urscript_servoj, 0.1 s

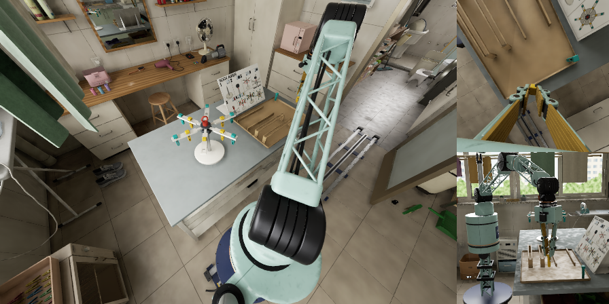R joints 62 64 50 0 66 -115, 532 -929 1009, 0 -1 -100, 80 -59 1, 19. Torso joints 221. Base. Camera 38 164 1643, 48 -38 -79, -62 -78 0
servoj([1.0750, 1.1169, 0.8654, -0.0008, 1.1487, -2.0089])
rq_move(228)
set_torso([0.221])
set_base([0.000, 0.000, 0.0000])

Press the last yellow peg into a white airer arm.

servoj([1.0751, 1.1188, 0.8494, -0.0011, 1.1714, -2.0090])
rq_move(255)
set_base([0.000, 0.000, 0.0003])
